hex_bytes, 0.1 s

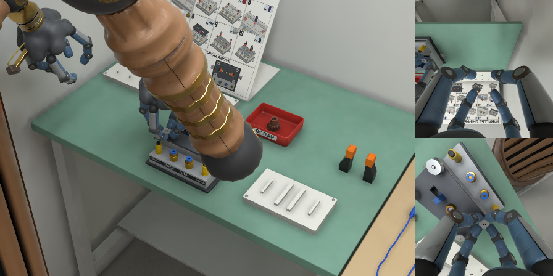R -97 1021 1195, 0 100 0, -90 0 43, 17, tips 0 -17 178, 18 -1 178, 1 20 178, -19 1 178. L -333 880 1279, 26 88 39, -94 33 -12, 50, tips 0 35 179, 35 0 179, 0 -35 179, -34 0 179. Base. Camera 1102, 0 66 75, 100 0 0

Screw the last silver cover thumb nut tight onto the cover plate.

7FE8047FC8047FFA74FC1800800800800800800800800800800800800800800800800800800BFA800800800800800800800800800800800800800800800
